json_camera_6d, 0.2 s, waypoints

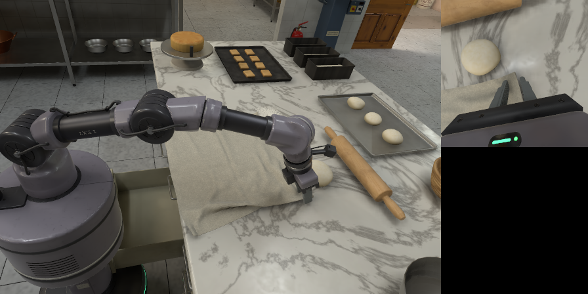R 247 138 844, 30 64 71, 28 66 -70, 30. Camera 1533, 9 -75 -65
{"arm": {"position": [0.247, 0.138, 0.844], "rotation": [0.914, -0.405, -0.018, 0.276, 0.655, -0.703], "gripper": 0.030}}

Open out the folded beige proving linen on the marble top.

{"arm": {"position": [0.248, 0.143, 0.847], "rotation": [0.914, -0.406, -0.013, 0.279, 0.650, -0.707], "gripper": 0.030}}
